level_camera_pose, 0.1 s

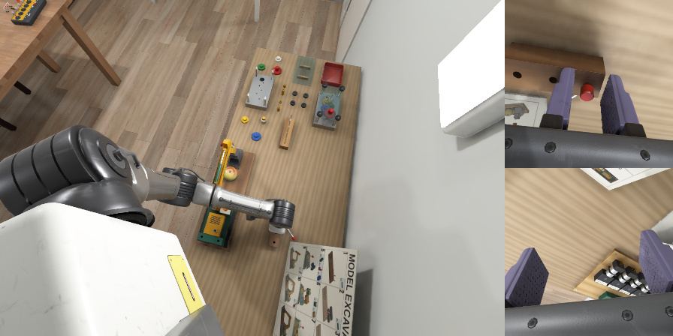R 30 727 -314, -1 100 -2, 50 -1 -86, 94. L 92 879 119, 0 100 0, 25 0 97, 30. Base. Head 61 69. Camera 938, 0 93 36, 100 0 0
R508682172499600498550499414094 L523720280500600500525500597030 B500500500 E500500

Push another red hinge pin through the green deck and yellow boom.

R508682172499600499550499414094 L523721280500600500526500597030 E499500
